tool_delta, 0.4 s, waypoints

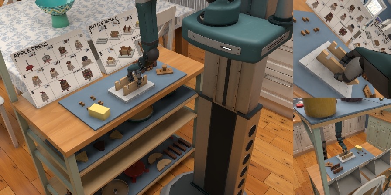R -96 888 1361, 1 100 3, -70 -1 72, 31, tips 15 24 125, 21 70 125, 4 70 126. Base. Camera 961, -3 59 81, 100 4 0

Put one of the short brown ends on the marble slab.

R498501431500500500501t500500500i500500500m500500500 B500500500
